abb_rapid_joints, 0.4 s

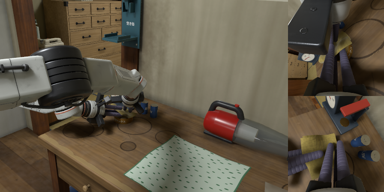R joints 95 23 54 51 -22 -37 -102, 895 -149 49, 48 47 -74, 77 18 61, 13. L joints 66 5 93 66 -17 54 39, 843 -139 49, 91 -24 -35, -39 -79 -47, 18. Torso joints 679. Camera 163 -762 529, 74 54 -40, 60 -80 4
T_ROB_R: MoveAbsJ [95.0,23.3,53.9,50.5,-22.1,-36.9,-102.2], vmax, fine, tool0;
T_ROB_R: g_MoveTo 12.9;
T_ROB_L: MoveAbsJ [66.3,5.4,92.8,66.1,-17.3,54.3,39.1], vmax, fine, tool0;
T_ROB_L: g_MoveTo 17.9;
Set_torso [679.3];

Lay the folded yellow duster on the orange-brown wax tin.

T_ROB_R: MoveAbsJ [94.8,23.1,53.9,50.3,-22.1,-37.0,-102.2], vmax, fine, tool0;
T_ROB_R: g_MoveTo 13.4;
T_ROB_L: MoveAbsJ [66.4,6.7,92.3,68.9,-17.6,56.1,38.9], vmax, fine, tool0;
T_ROB_L: g_MoveTo 34.9;
